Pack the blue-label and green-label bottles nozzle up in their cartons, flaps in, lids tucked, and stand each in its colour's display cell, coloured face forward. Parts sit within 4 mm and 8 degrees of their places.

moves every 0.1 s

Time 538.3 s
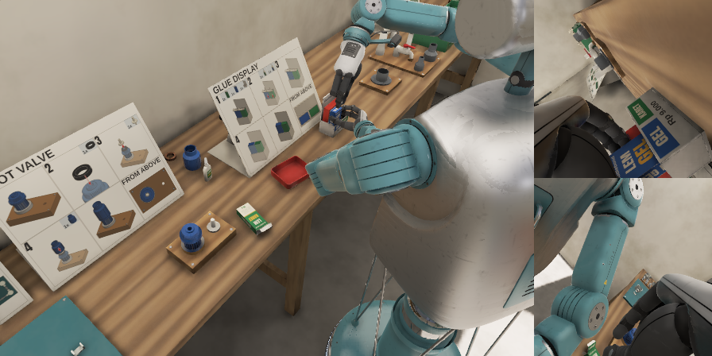C546 R547640449487597481453477415003t515534624i516560625m506544574e631609477 L562701520425516564436500424035t515479624i521430625m505429625e539670417

Lt502490498i500507499m500502500
Lt501497500i500502500m500501500
Lt500501500i501500500m500499500
Lt500501500i500499500m500499500
Lt500501500i500498500m500498500
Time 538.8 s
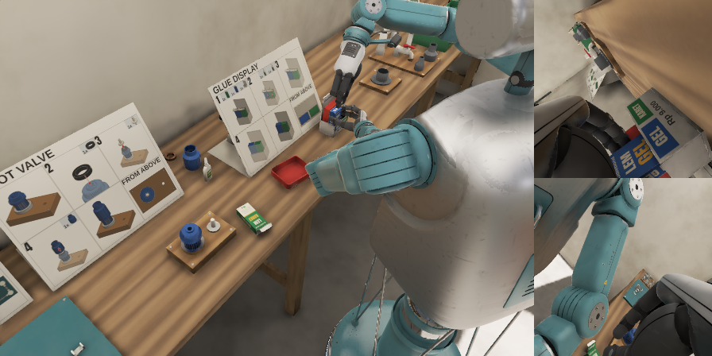C546 R547640449487597481453477415003t515534624i516560625m506544574e631609477 L561701520425516564436500424038t514481625i521429625m505428625e539670417

Lt500502500i500498500m500497500
Lt500505500i500494500m500494500
Lt500505500i500493500m500494500
Li500494500
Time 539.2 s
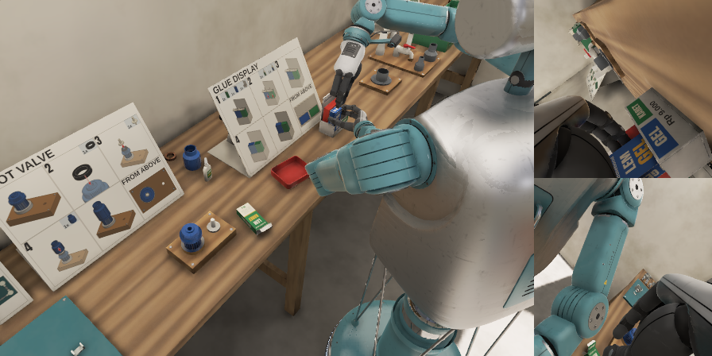C546 R547640449487597481453477415003t515534624i516560625m506544574e631609477 L561701520425516564436500424048t514485625i521423626m505422625e539670417

Lt501501500m499498500
Lm499499500
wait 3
L501500499
L504499497
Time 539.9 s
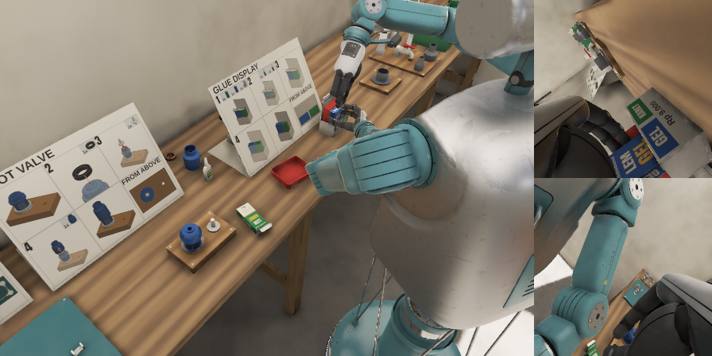C546 R547640449487597481453477415003t515534624i516560625m506544574e631609477 L562701520425516564436500424051t515487625i521420626m504420625e539670417

L507498494
L511496491e498501499
L512493489e498502498
L514489488e499502497
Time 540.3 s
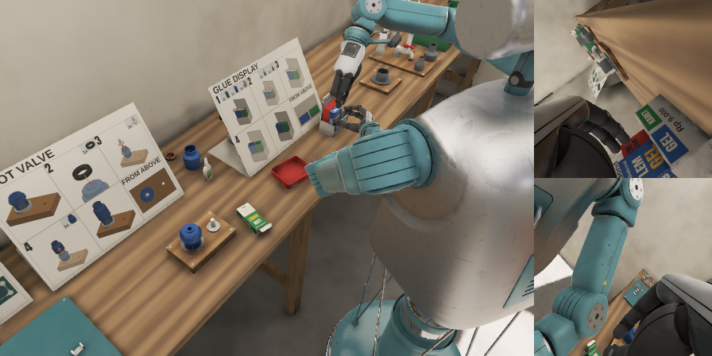C546 R547640449487597481453477415003t515534624i516560625m506544574e631609477 L566699516425516564435500424051t515487625i521420626m504420625e539670416

L514488488e501502497
L509491493
hold
hold
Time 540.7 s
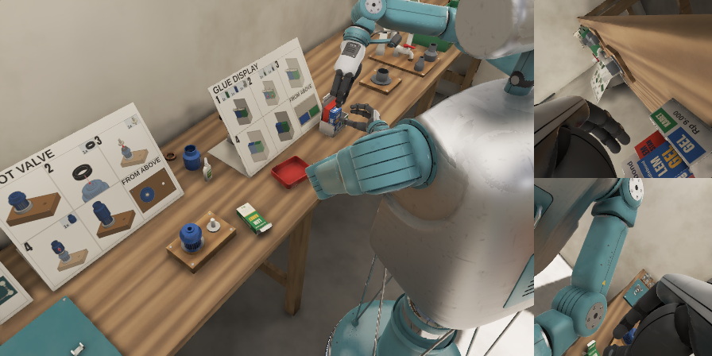C546 R547640449487597481453477415003t515534624i516560625m506544574e631609477 L570696513425517564435500424051t515487625i521420626m504420625e539671415

hold
L504483492
L507466484
L507460481
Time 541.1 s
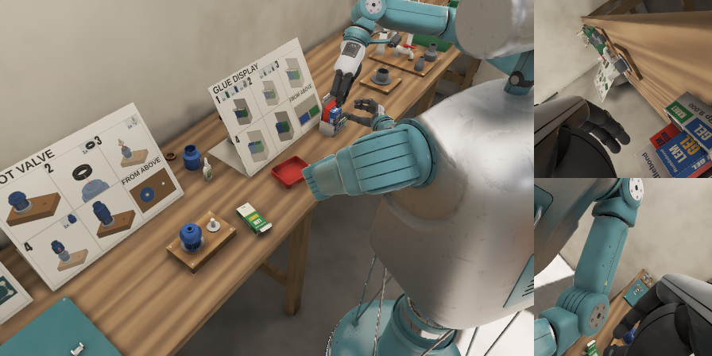C546 R547640449487597481453477415003t515534624i516560625m506544574e631609477 L571689510425517564435500424051t515487625i521420626m504420625e537671415

L507460481
L508459482
L507460483e497495505
L505468485e497495506
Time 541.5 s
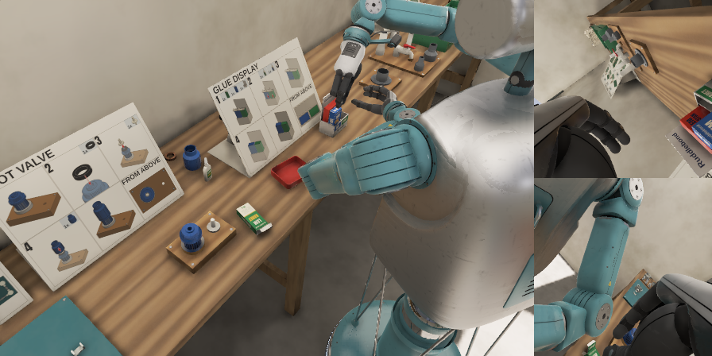C546 R547640449487597481453477415003t515534624i516560625m506544574e631609477 L575670501425517564435500424051t515487625i521420626m504420625e535670415

L502479489
L501489495
hold
L500499500
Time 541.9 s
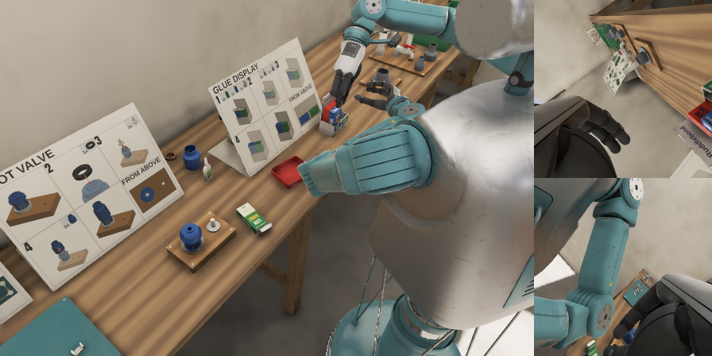C546 R547640449487597481453477415003t515534624i516560625m506544574e631609477 L575665499425516564435500424051t515487625i521420626m504420625e534669416

hold
B500501500
B502507504
B505518512
B509530520
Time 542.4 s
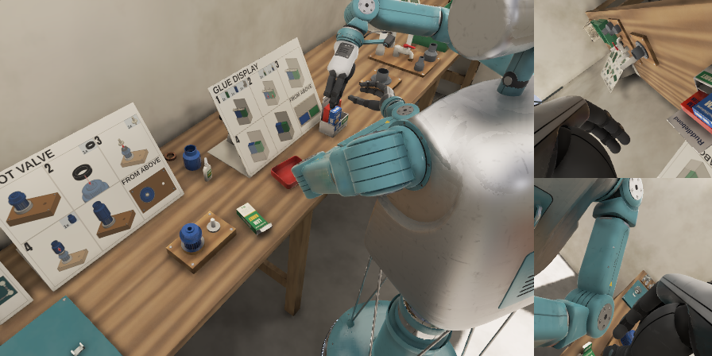C546 R540639448487597481455477414003t515534624i516560625m506544574e625609477 L567665498423516562437500422051t515487625i521420626m504420625e530669414

B512541527
B515550532
B516556536
B517559538
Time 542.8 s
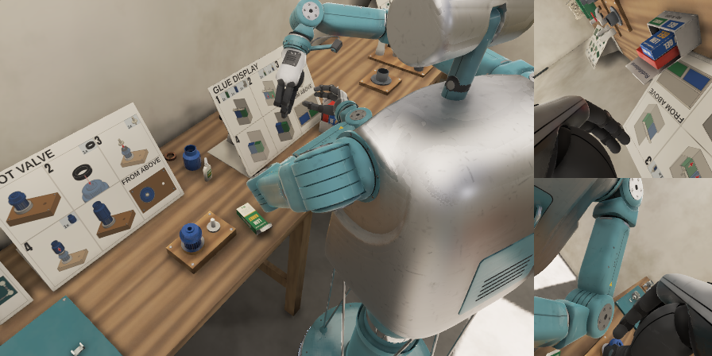C546 R508640437490597480464477410003t515534624i516560625m506544574e593609475 L530666490417516553446500416051t515487625i521420626m504420625e504669404

B516559538
B515555536
B514549532
L502500500 B512542527
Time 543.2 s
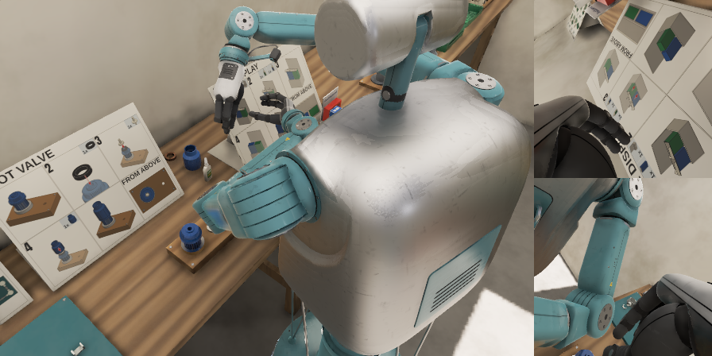C546 R477640423492597479474478406003t515534624i516560625m506544574e556609470 L493665478412517544455500411051t515487625i521420626m504420625e475669389

B509532521
B506519513
B503507505
hold
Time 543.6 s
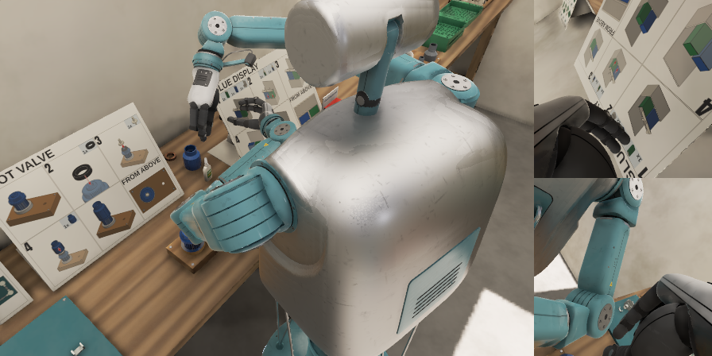C546 R467640418493597479477478405003t515534624i516560625m506544574e541609467 L482666473411516542458500409051t515487625i521420626m504420625e465669383

R502500501
hold
hold
hold
hold
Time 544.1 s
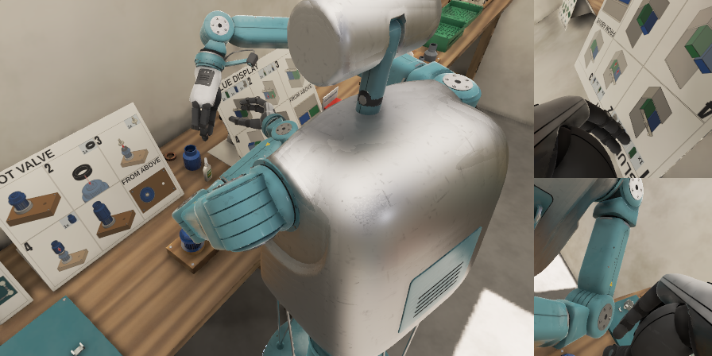C546 R468640418493597479477477405003t515534624i516560625m506544574e542609467 L482666474410516541458500409051t515487625i521420626m504420625e465669383

hold
Rt500497500i499504500 L484500489
Rt500492500i499508500 L468500477
L460500471
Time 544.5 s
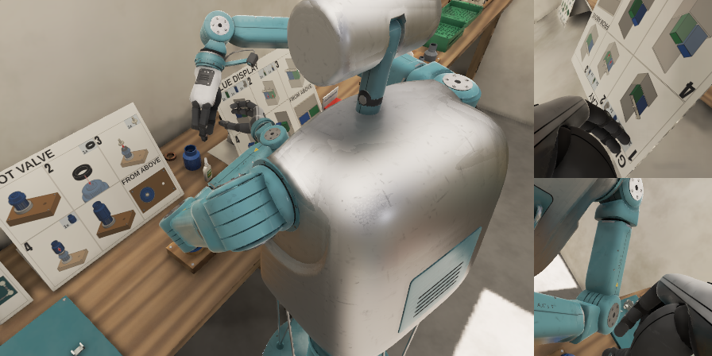C546 R468640418493597479477477405010t515529624i515565625m506544574e542609467 L474666467411517542458500409051t515487625i521420626m504420625e459670378

L460500471e465497466
Ri500502500 L460501472e466493465
L460500472
L459500472
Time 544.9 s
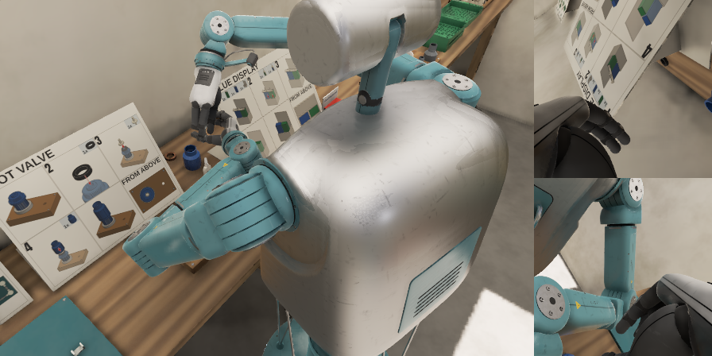C546 R468640418492597479477477405015t515526624i515568625m506544574e542609467 L456666455411517542458500409051t515487625i521420626m504420625e445668362

R500500501500501500500 L459500473
R499502506500508499500 L460499473
R497504511501515497500 L461497472e475478459
R496505513501518496500 L461498472
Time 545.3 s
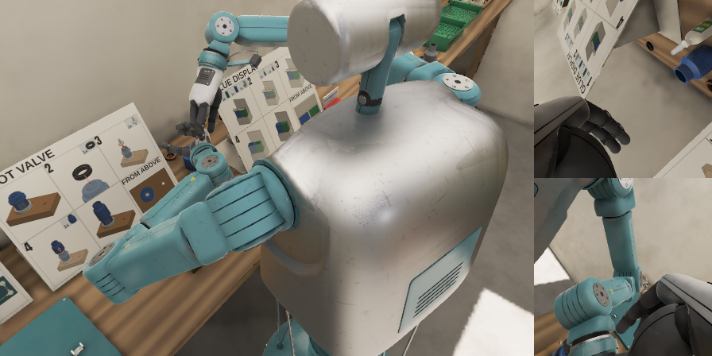C546 R467641422492598480462479410015t515526624i515568625m506544574e544609469 L439665443411516542458500409051t515487625i521420626m504420625e433661344

R496504514501519497500 L462500473
R497504514501519497500 L469502478
R497504513501519497500e512489507 L478501484
R496505514501519497500e513487506 L488500492
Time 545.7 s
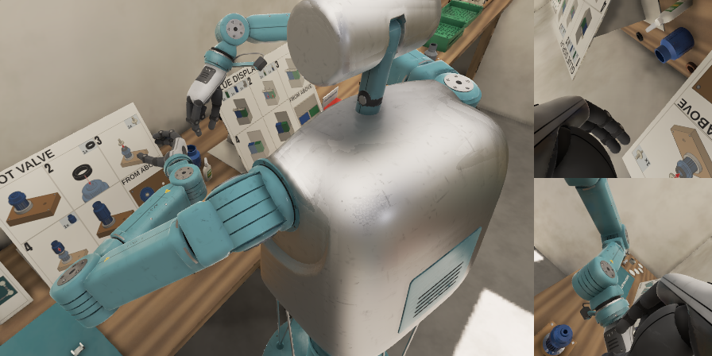C546 R466643428492598484438483424015t515526624i515568625m506544574e550606473 L427665434411516542458500409051t515487625i521420626m504420625e428652329

R496504514501519497500 L495500497
R496505514501518497500
R496505515501518497500
R496504514501519498500
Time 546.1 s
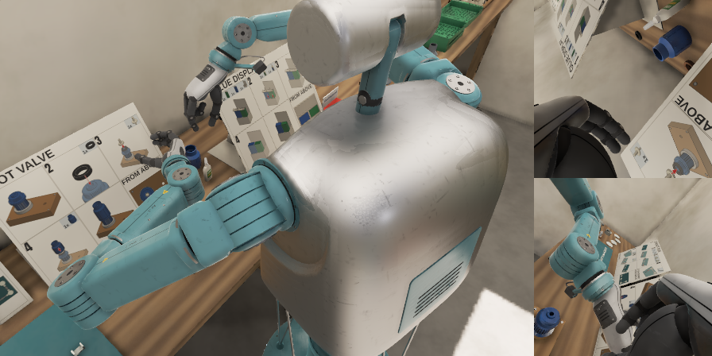C546 R464645434493599488418487444015t515526624i515568625m506544574e554601474 L427665434411516541458500409051t515487625i521420626m504420625e428651328

R497504514501519498500
R497504514502519498500e506477497
R497505514502519498500e502476494
R496505513501519498500e503477493
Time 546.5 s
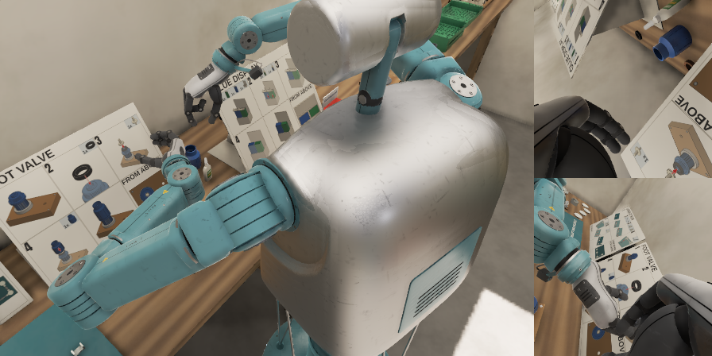C546 R463647440493599492405491469015t515526624i515568625m506544574e556592473 L427665434410516541458500409051t515487625i521420626m504420625e428651328

R496505513501519499500e501477491
R496504514501519499500e499475488
R497503514501519499500e496476486
R497504513501519499500e495486490
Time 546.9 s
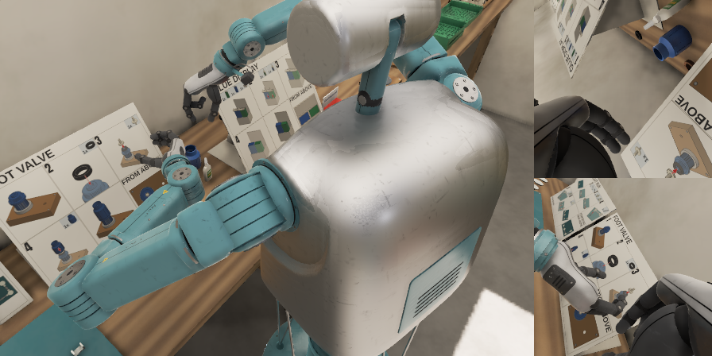C546 R461649446493600495400492496015t515526624i515568625m506544574e556582468 L427665434410516541458500409051t515487625i521420626m504420625e428651328

R497504514501519499500e495496495
R497505514501519499500e495500497
R497504514502519499500e494503498
R497504514502520499500e493504498
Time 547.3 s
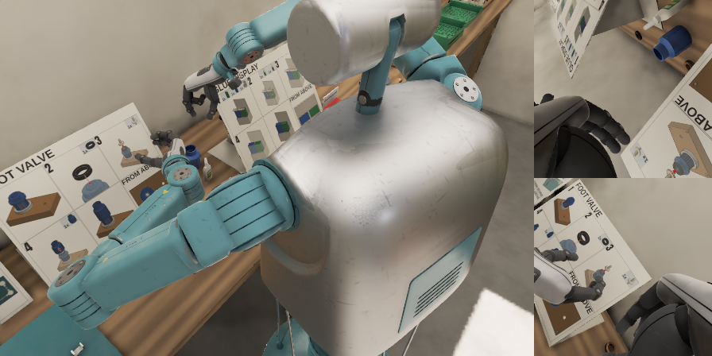C546 R460651452493600499403494524015t515526624i515568625m506544574e554582467 L427665434410516541458500409051t515487625i521420626m504420625e428651328

R496505514501520500500
R496506514501519500500
R495507514502519500500e489504494
R495513513502519500500e486512496
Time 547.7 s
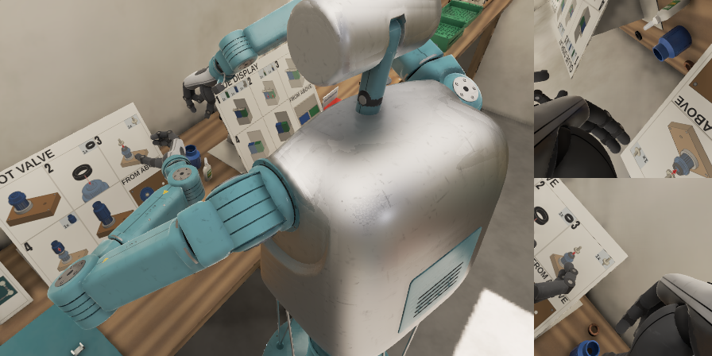C546 R458654458494600503414493551015t515526624i515568625m506544574e550583465 L427665434410516541458500409051t515487625i521420626m504420625e428651328

R495521512501518500500e484516496 L500500500
R496535509501512500500e485526501
R498548505501506500500e487537505
R499555502e492545508
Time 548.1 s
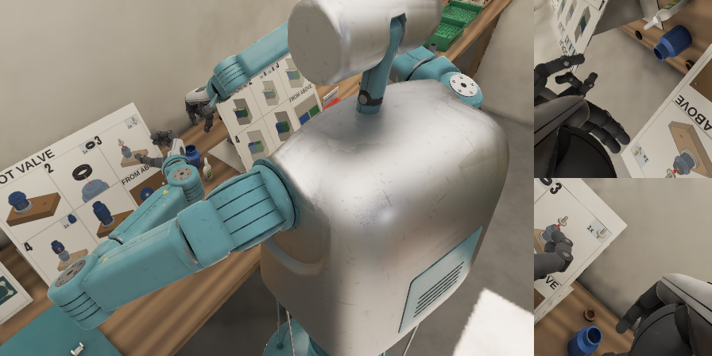C546 R457670462495600505423493563015t515526624i515568625m506544574e544594465 L427665434410516541458500409051t515487625i521420626m504420625e428651328

R500556501e493546506
R500545501e496536503
R501532500e499527502
R501517500e499517501
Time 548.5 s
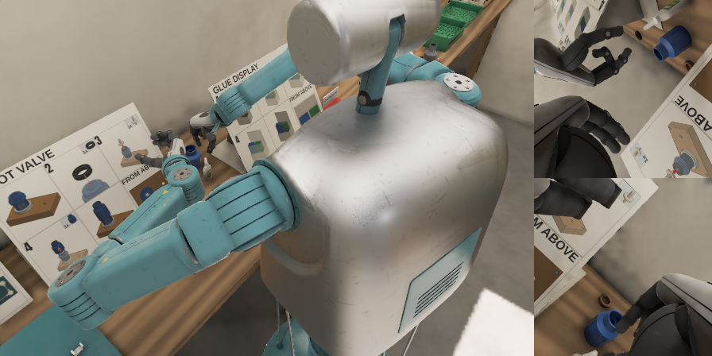C546 R457688462495600505423493563015t515526624i515568625m506544574e542610467 L427665434410516541458500409051t515487625i521420626m504420625e428651328

hold
hold
hold
hold
R500507502500494500500
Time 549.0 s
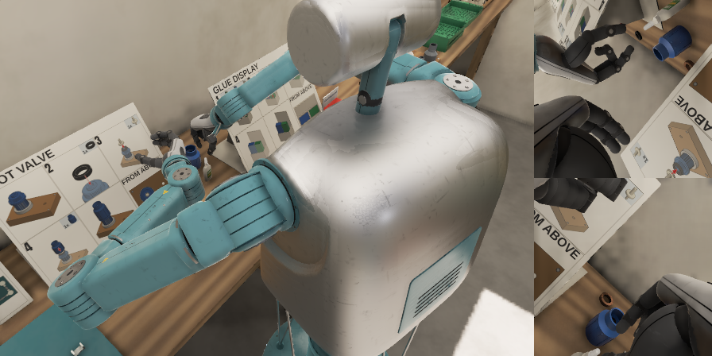C546 R457688462495600505423493563015t515526624i515568625m506544574e542612467 L427665434410516541458500409051t515487625i521420626m504420625e428651328

R500515502500488500500e507514506
R500521503500490500500e506522505
R500522502500494500500e504521502
R499519500
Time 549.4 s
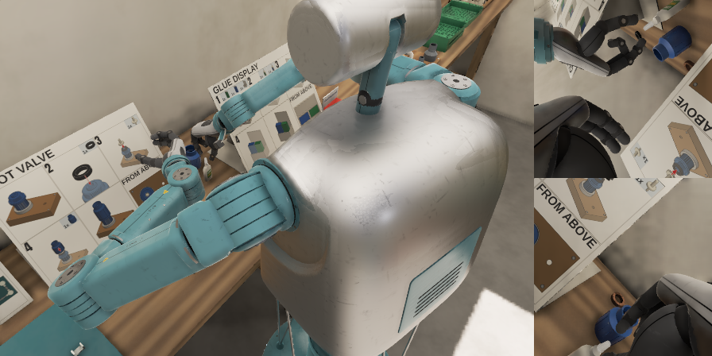C546 R457696463494600504415493552015t515526624i515568625m506544574e544619469 L427665434410516541458500409051t515487625i521420626m504420625e428651328

R499514501
R500508500
hold
hold
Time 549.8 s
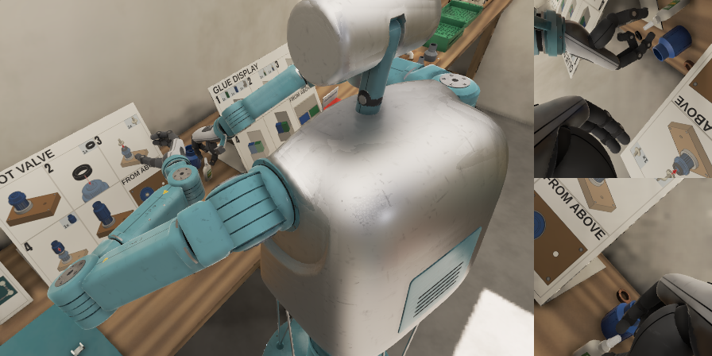C546 R457700463494600504415493552015t515526624i515568625m506544574e544622468 L427665434410516541458500409051t515487625i521420626m504420625e428651328

R499499500t500503500i500498500
Rt500505500i500496500
hold
Rt500504500i500496500
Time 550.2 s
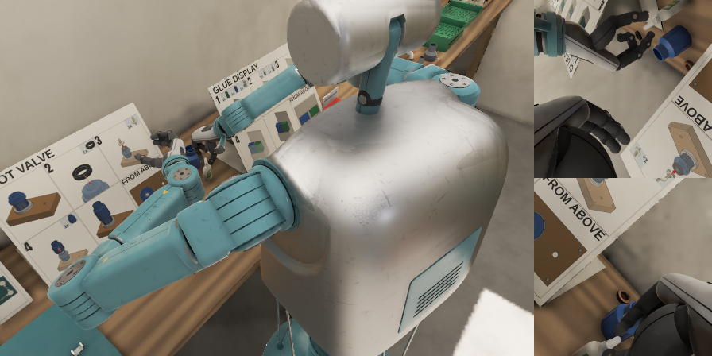C546 R456700463494600504415493552009t515530624i515564625m506544574e544622468 L427665434410516541458500409051t515487625i521420626m504420625e428651328

Rt500504500i500496500
Ri500496500
Rt500504500i500496500
Rt500504500i501496500
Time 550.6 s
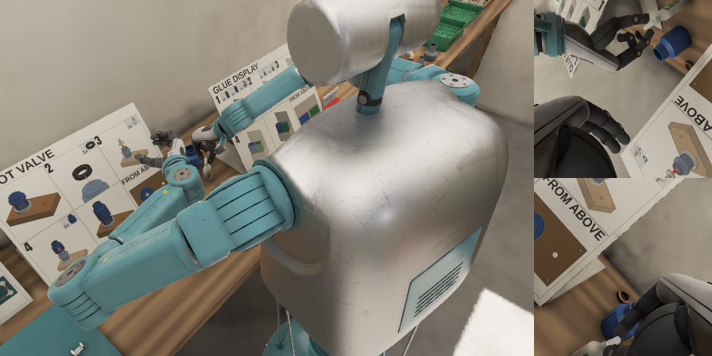C546 R456700463494600504415493552002t515535624i516560625m506544574e544622468 L427665434410516541458500409051t515487625i521420626m504420625e428651328

Rt500504500i501495500
Rt500504500i501495500
Rt500502500i500497500
Rt500503499i500497499
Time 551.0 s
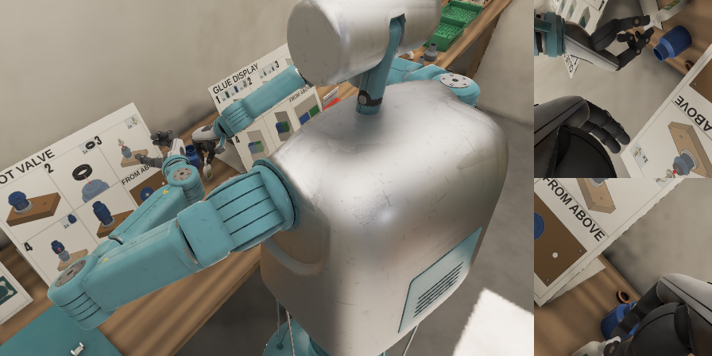C546 R456699463494600504415493552000t515537625i516557626m506544574e544622468 L427665434410516541458500409051t515487625i521420626m504420625e428651328

Rt501507497i501493497m500500497
hold
R499500500t501509498i501492498m500500497
R499497500i501493498m500500497
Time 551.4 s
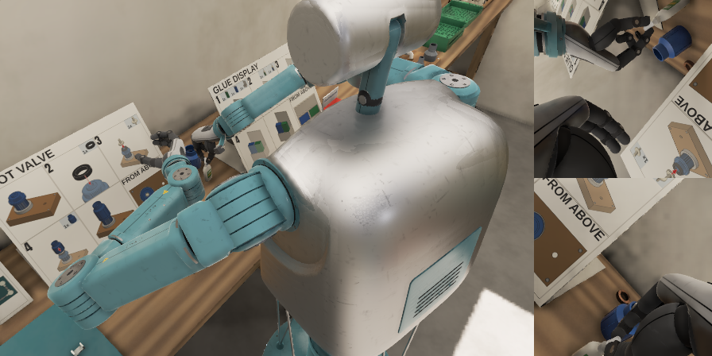C546 R456699463494600504415493552000t515538624i516556626m506544571e543622468 L427665434410516541458500409051t515487625i521420626m504420625e428651328

R500492499m500500497
R500483499i501492497m500500497
R499473498
R501461498m500500497e504472504
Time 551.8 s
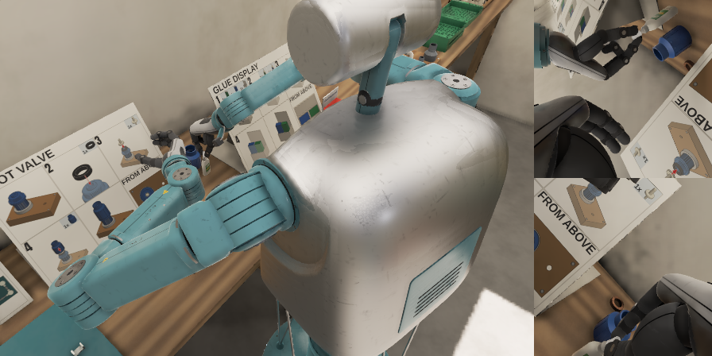C546 R456691462494600504415493552000t515538625i516556625m506544567e544618469 L427665434410516541458500409051t515487625i521420626m504420625e428651328

R502450499e507465505
R503446500m500500497e509464504
R502446499e509467502
R501446500m500501498e507468499
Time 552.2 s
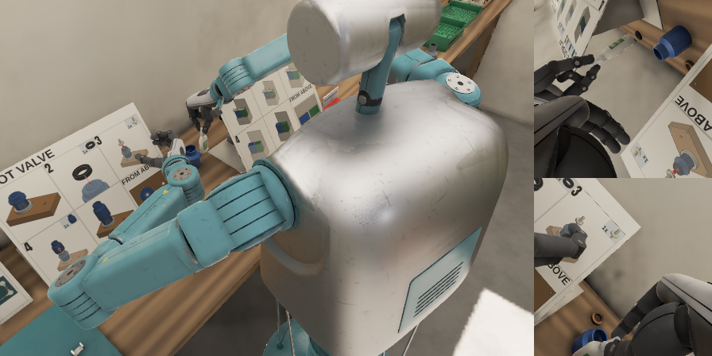C546 R457667462494600504415492552000t515538625i516556625m506544564e548603471 L427665434410516541458500409051t515487625i521420626m504420625e428651328

R503449497e509471499
R511462485e510476500
R519478473e510481500
R520491471e508486500
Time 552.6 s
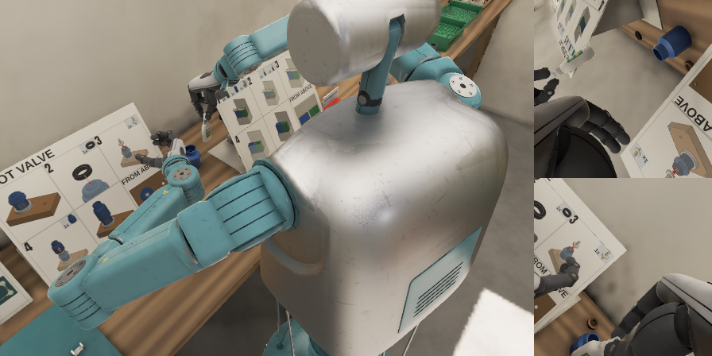C546 R462653455494600504415492552000t515538625i516556625m506545564e551593470 L427665434410516541458500409051t515487625i521420626m504420625e428651328

R516497476e503492499
R509500487e501496499
hold
hold
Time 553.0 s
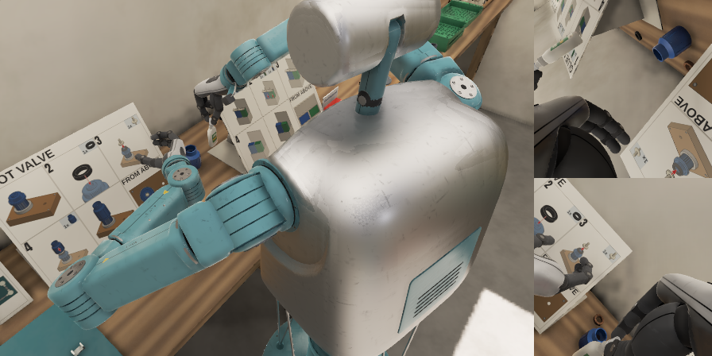C546 R466653450494600504415493552000t515538625i516556625m506545563e552590470 L427665434410516541458500409051t515487625i521420626m504420625e428651328

hold
hold
hold
hold
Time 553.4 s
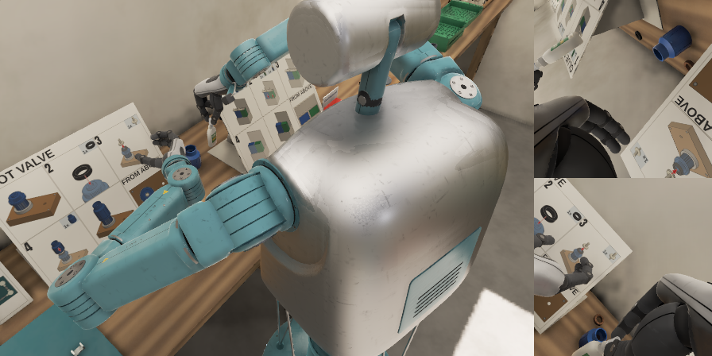C546 R466653450494600504415493552000t515538625i516556625m506545563e552590470 L427665434410516541458500409051t515487625i521420626m504420625e428651328

hold
hold
B500499500
B500498500
R500500500 B500497500
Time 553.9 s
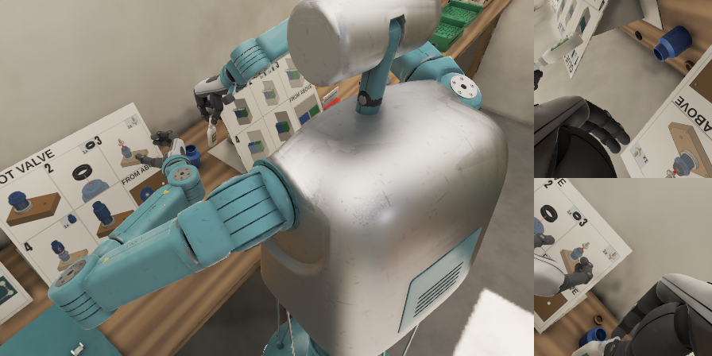C546 R466653450494600504415493552000t515538625i516556625m506545564e553590470 L427665434410516541458500409051t515487625i521420626m504420625e428651328

B500496500
B500496500
B499496500
B499495500
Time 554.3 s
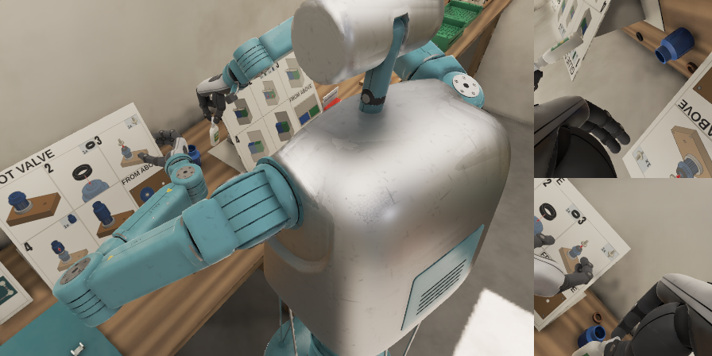C546 R467653451494600504415493552000t515538625i516556625m506545563e554590471 L429665435410516541458500409051t515487625i521420626m504420625e430651329

B500494500
B500493500
B500492500
B500492500
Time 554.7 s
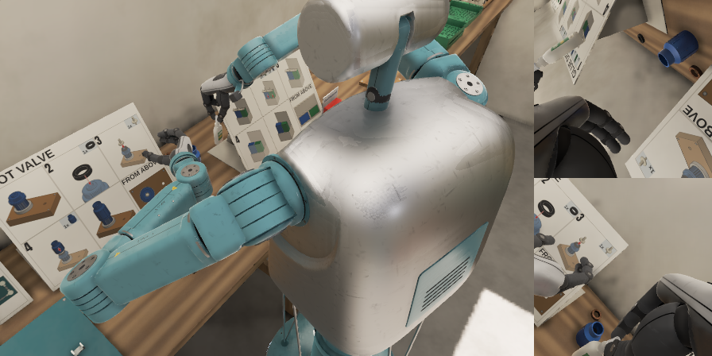C546 R470653453494600504415493552000t515538625i516556625m506545563e557590473 L431665437410516541458500409051t515487625i521420626m504420625e432651331

B500492500
R500500500 B499491500
B499491500
B500491500
